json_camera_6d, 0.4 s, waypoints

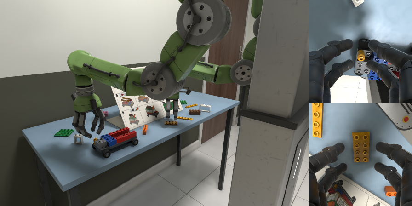R 85 60 989, 0 95 31, -4 31 -95, 45, tips 19 -31 147, 18 31 147, -18 31 147, -18 -31 147. L -239 107 745, 2 94 34, 63 -27 72, 22, tips 19 19 147, 18 -19 147, -18 -18 146, -18 19 147. Base. Camera 413, 0 -95 -31
{"right": {"position": [0.085, 0.060, 0.989], "rotation": [0.999, 0.015, -0.035, -0.038, 0.311, -0.950], "gripper": 0.045, "thumb": [0.019, -0.031, 0.147], "index": [0.018, 0.031, 0.147], "middle": [-0.018, 0.031, 0.147], "ring": [-0.018, -0.031, 0.147]}, "left": {"position": [-0.239, 0.107, 0.745], "rotation": [-0.773, -0.201, 0.602, 0.634, -0.272, 0.724], "gripper": 0.022, "thumb": [0.019, 0.019, 0.147], "index": [0.018, -0.019, 0.147], "middle": [-0.018, -0.018, 0.146], "ring": [-0.018, 0.019, 0.147]}, "base": [0.000, 0.000, 0.000]}

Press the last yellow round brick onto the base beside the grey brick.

{"right": {"position": [0.085, 0.061, 0.989], "rotation": [0.999, 0.015, -0.035, -0.038, 0.311, -0.950], "gripper": 0.045, "thumb": [0.019, -0.030, 0.147], "index": [0.018, 0.029, 0.147], "middle": [-0.018, 0.031, 0.147], "ring": [-0.018, -0.030, 0.147]}, "left": {"position": [-0.239, 0.076, 0.777], "rotation": [-0.777, -0.195, 0.599, 0.630, -0.281, 0.724], "gripper": 0.032, "thumb": [0.019, 0.024, 0.147], "index": [0.018, -0.024, 0.147], "middle": [-0.018, -0.025, 0.146], "ring": [-0.018, 0.025, 0.147]}, "base": [0.000, 0.000, 0.000]}
